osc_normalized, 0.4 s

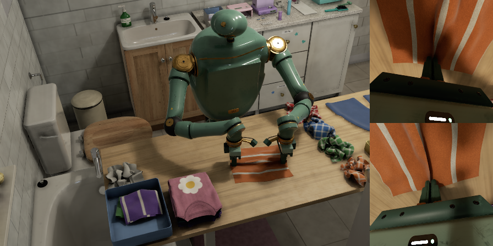R 514 -132 14, 1 0 -100, 97 -26 1, 3. L 570 82 14, 0 0 -100, -97 25 0, 3. Base. Camera 1690 -587 1243, -77 16 -62, 26 96 -7

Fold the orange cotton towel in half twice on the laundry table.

[-0.003, 0.005, 0.149, 0.000, 0.000, 0.000, 0.91, 0.005, 0.001, 0.149, 0.000, 0.000, 0.000, 0.91, 0.000, 0.000, 0.000]
